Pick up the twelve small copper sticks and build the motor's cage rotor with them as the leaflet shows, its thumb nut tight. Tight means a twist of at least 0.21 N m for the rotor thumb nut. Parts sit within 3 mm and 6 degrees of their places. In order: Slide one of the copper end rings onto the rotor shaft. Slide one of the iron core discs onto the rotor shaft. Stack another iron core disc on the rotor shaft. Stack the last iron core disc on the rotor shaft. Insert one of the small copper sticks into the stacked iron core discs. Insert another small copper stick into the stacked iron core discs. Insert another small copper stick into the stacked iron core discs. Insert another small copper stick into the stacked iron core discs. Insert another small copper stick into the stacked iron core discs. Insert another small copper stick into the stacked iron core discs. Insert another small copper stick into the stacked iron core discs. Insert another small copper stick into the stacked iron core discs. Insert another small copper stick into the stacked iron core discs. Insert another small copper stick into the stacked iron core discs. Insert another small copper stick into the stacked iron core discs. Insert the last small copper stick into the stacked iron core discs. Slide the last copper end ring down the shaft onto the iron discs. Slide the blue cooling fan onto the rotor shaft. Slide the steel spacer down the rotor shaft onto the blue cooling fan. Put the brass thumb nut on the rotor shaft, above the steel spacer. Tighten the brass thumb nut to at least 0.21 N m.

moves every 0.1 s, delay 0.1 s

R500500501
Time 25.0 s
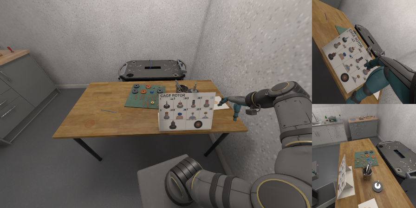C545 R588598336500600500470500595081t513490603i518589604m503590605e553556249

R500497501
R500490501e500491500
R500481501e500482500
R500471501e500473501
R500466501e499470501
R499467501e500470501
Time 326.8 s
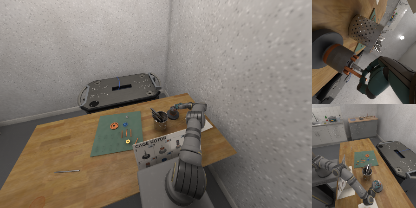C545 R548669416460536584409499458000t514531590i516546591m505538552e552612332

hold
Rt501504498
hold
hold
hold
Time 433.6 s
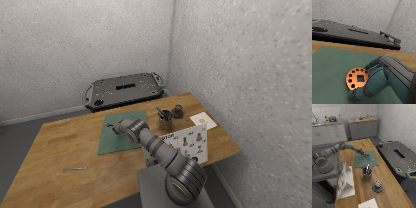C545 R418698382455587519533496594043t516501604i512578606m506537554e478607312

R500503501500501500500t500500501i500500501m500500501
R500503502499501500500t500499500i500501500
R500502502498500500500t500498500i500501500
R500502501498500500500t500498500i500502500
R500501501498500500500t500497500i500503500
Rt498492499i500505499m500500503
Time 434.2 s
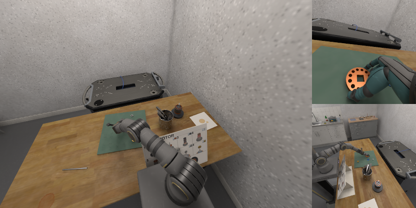C545 R418699382455588517533498594048t517499605i512582606m506537555e479607313

Rt496492499m500500505
Rt495493499i500504499m500500505
Rt495496498m500500504
hold
Rt497500499
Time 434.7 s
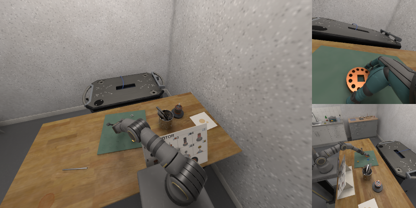C545 R418699382455588517534499594059t513490603i512587605m506537561e480608313

Rt498506502i500498501
Rt499512502i500495501
R501500500t500511502
Rt500508501i500495500
Rt499507501i500496500
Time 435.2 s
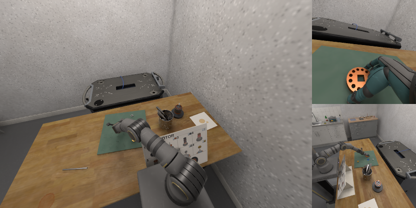C545 R418699382455588517534499594051t514496604i513581605m506537562e480607313

Ri500496500
Rt499507500i500495500
Ri500501500
Ri500501500
Rt499508500
hold
Rt499508501
Ri500495501
Rt499516501i500486501m500500498
Rt500526499i501477500m500500497
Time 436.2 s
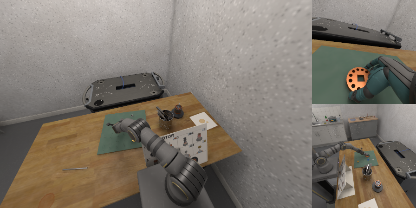C545 R418699382455588517534499594045t514500604i513579606m506537561e480607313

Rt500528498i501476499
Rm500500497
Rm500500497
hold
Rm500500497
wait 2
R501498501m500501498
R501494501
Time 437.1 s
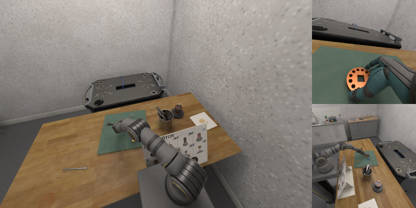C545 R418698382455588517533499594043t514502605i512578606m506537554e480607313

R501488501
R501480501
R501474500
R501471500
R501478500
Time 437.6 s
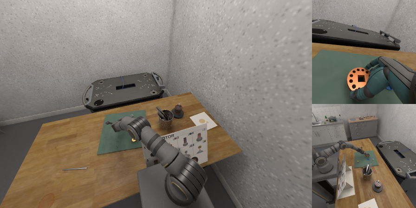C545 R418692382455588517534499594043t513502605i512578605m506538553e481602312

hold
hold
R501497500
hold
hold
R510491502502500501500
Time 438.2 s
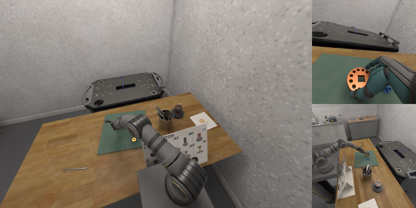C545 R418689382455588517534499594043t513502605i512578605m506538553e481599312

R521483503503500501500
R536473506505500501500
R548465507506500502500
R557460510508500502500
R562457511508500502500
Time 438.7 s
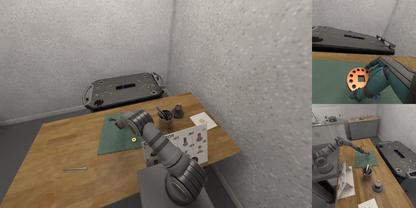C545 R430680384454586523534493594043t513502605i512578605m506538553e485587310

R565457512509499502500
R566457514509498502500
R566458515509497502500
R566459516510496502500
R567461518510495502500
